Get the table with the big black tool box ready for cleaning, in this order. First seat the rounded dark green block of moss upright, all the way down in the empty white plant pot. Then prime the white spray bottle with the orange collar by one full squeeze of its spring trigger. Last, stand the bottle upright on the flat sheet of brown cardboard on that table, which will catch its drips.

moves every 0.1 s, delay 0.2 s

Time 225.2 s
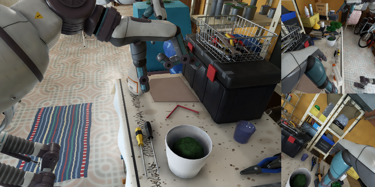C536 R516560353541591499590459513076t521492653i522622655m509554593e392564276 L506584487449585485442479579073t522505654i522379655m509446593e422564561

hold
R500500501 L500500500
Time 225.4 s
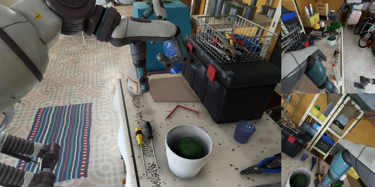C536 R517561353541591499590459513076t521492653i522622655m509554593e392564276 L506584487449585485442479579073t522505654i522379655m509446593e422564561

hold
R501501500
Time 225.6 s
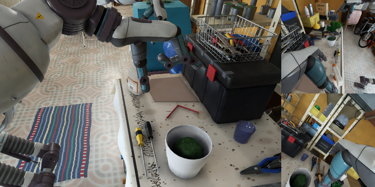C536 R517561353541591499590460513076t521492653i522622655m509554593e392564276 L507584487449585485442479579073t522505654i522379655m509446593e422564561

L501501500
hold
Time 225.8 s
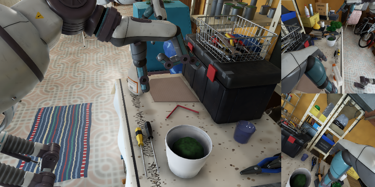C536 R517561353541591499590459513076t521492653i522622655m509554593e392564277 L506584487449585485442479579073t522505654i522379655m509446593e422564561

L498503500
L493509500t500497501i500504501m500500499
